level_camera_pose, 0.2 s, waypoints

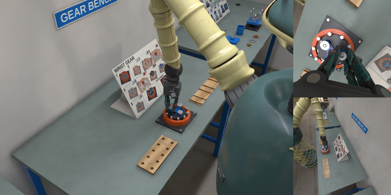R 122 932 1103, 0 100 1, -95 0 30, 22. Base. Camera 1019, 0 62 78, 100 1 0
R531733526500600501405500530022 B500500500

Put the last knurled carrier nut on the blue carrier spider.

R531733526500600501405500530033
